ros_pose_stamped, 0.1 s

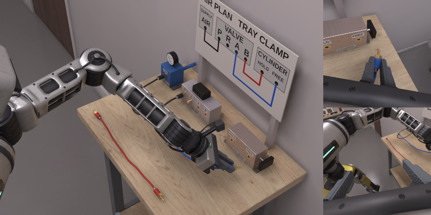R 312 -50 333, -31 84 -45, 93 37 5, 110. L 625 321 78, 73 5 -68, 7 -100 0, 13. Base. Camera 472 -478 1079, -4 72 -70, 100 5 0
right_pose: {position: {x: 0.3119, y: -0.0498, z: 0.3333}, orientation: {x: -0.466, y: -0.711, z: -0.312, w: 0.424}}
right_gripper: {position: 0.1100}
left_pose: {position: {x: 0.6250, y: 0.3213, z: 0.0778}, orientation: {x: -0.917, y: -0.031, z: -0.397, w: 0.015}}
left_gripper: {position: 0.0135}
base: {forward: 0.0000, left: 0.0000, turn_left: 0.000}

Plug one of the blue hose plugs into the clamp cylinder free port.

right_pose: {position: {x: 0.3123, y: -0.0499, z: 0.3332}, orientation: {x: -0.467, y: -0.711, z: -0.312, w: 0.424}}
left_pose: {position: {x: 0.6288, y: 0.3322, z: 0.0718}, orientation: {x: -0.904, y: -0.158, z: -0.391, w: 0.070}}
left_gripper: {position: 0.0000}
base: {forward: -0.0001, left: -0.0001, turn_left: 0.000}
